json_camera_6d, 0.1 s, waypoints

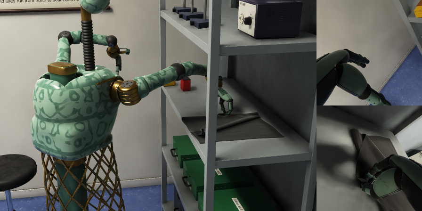R 299 32 1810, 1 94 35, 64 26 -72, 0, tips 13 36 101, 18 48 103, 3 50 103. L -205 -175 2088, 2 94 34, -2 34 -94, 81, tips 13 10 103, 18 -89 104, 3 -89 105. Camera 665, -1 -94 -34
{"right": {"position": [0.299, 0.032, 1.810], "rotation": [0.765, -0.233, 0.601, 0.644, 0.261, -0.719], "gripper": 0.000, "thumb": [0.013, 0.036, 0.101], "index": [0.018, 0.048, 0.103], "middle": [0.003, 0.050, 0.103]}, "left": {"position": [-0.205, -0.175, 2.088], "rotation": [1.000, -0.008, -0.023, -0.019, 0.345, -0.939], "gripper": 0.081, "thumb": [0.013, 0.010, 0.103], "index": [0.018, -0.089, 0.104], "middle": [0.003, -0.089, 0.105]}}

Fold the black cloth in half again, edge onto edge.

{"right": {"position": [0.302, 0.034, 1.808], "rotation": [0.766, -0.236, 0.598, 0.643, 0.261, -0.720], "gripper": 0.000, "thumb": [0.018, 0.064, 0.083], "index": [0.016, 0.027, 0.092], "middle": [0.004, 0.039, 0.099]}, "left": {"position": [-0.205, -0.175, 2.088], "rotation": [1.000, -0.004, -0.031, -0.028, 0.346, -0.938], "gripper": 0.081, "thumb": [0.013, 0.010, 0.103], "index": [0.018, -0.089, 0.104], "middle": [0.003, -0.089, 0.105]}}
